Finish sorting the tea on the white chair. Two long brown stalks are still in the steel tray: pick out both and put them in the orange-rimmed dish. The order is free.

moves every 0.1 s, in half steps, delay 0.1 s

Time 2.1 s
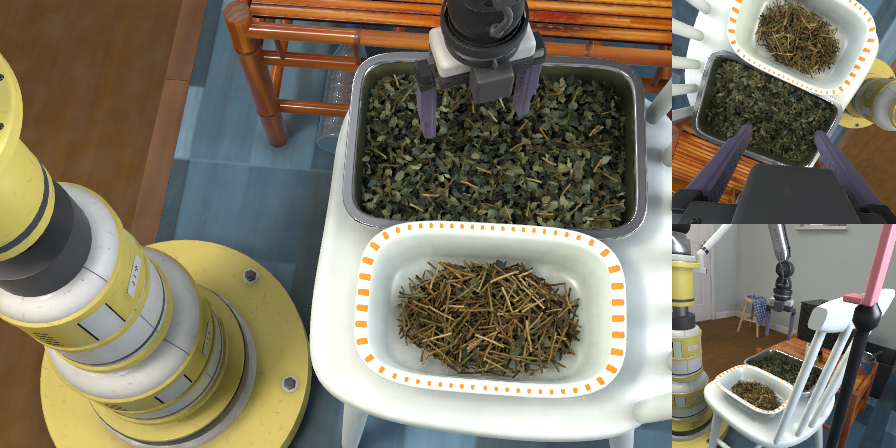C568 R514713356500600500402500481080e482583348

R510552544501536498500
R508542535501536498500
R507526524501528498500
hold
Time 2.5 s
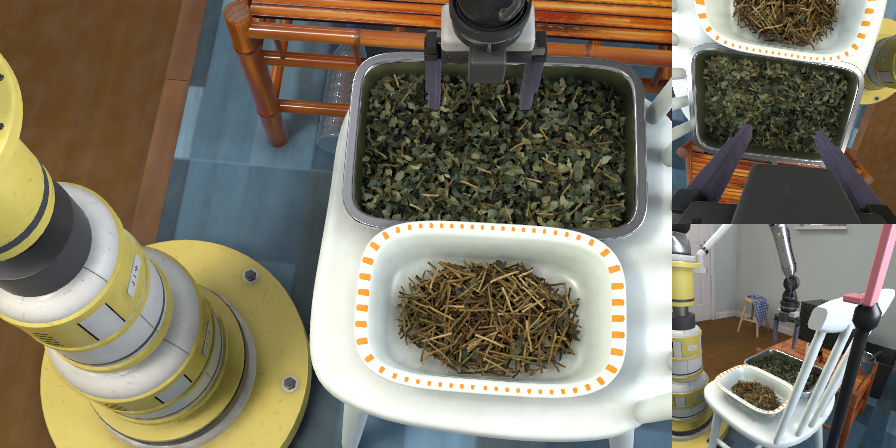C568 R516723366500600500400500508080e485595356

R502502501
hold
hold
R493508499
R479522501
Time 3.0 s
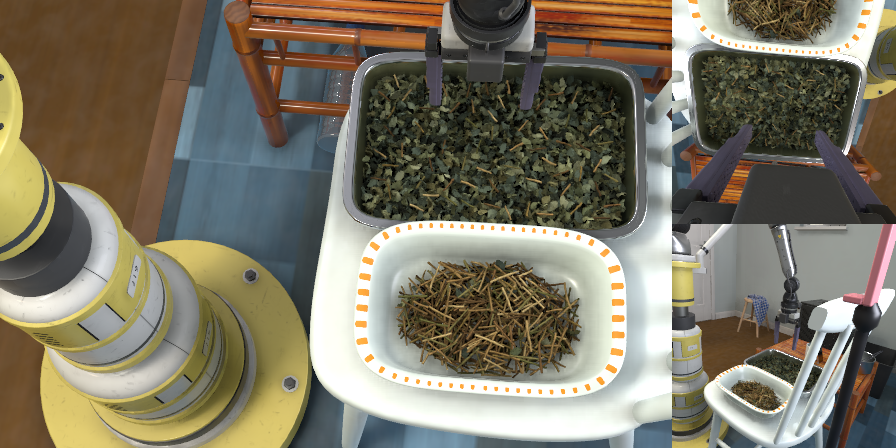C568 R516724366500600500401500511080e485596356

R477546502
R484568500
R490576500
R494574501
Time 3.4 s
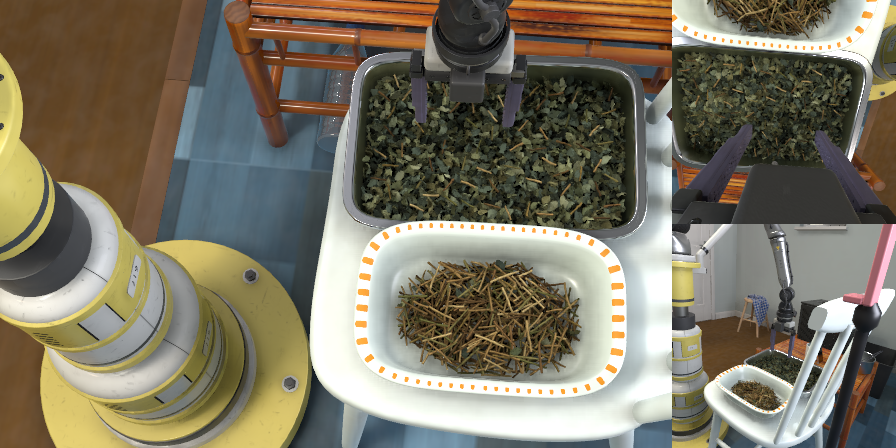C568 R512736366500600500401500511080e486604358

R499564502
R497554500
R500544500
R500540500
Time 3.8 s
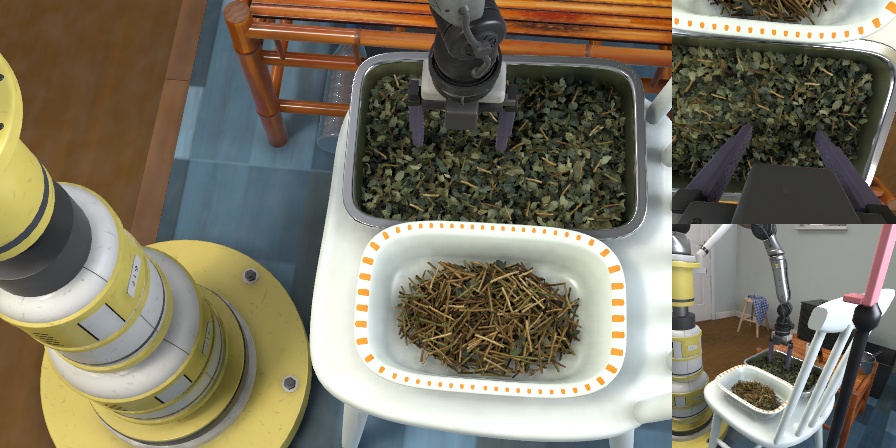C568 R512749367500600500401500511080e487617358

R500532500
R500526500
R500516500
hold
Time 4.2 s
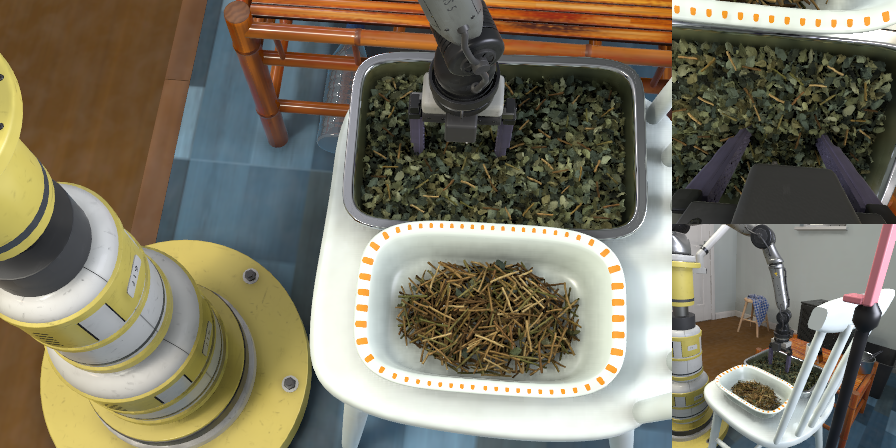C568 R512756367500600500401500511080e487625358

hold
hold
hold
R497504500
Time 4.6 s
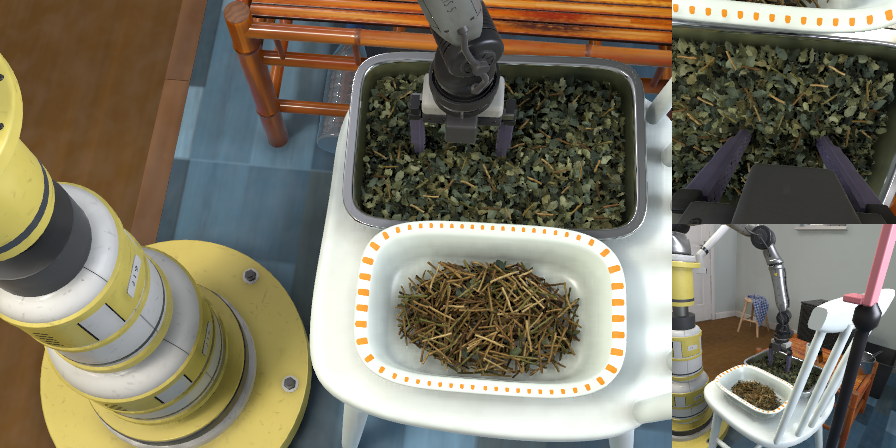C568 R512756367500600500401500511080e487625358

R497506500499500502460
R498504499499500502460
R497504497500500500460
R496504499500500500460
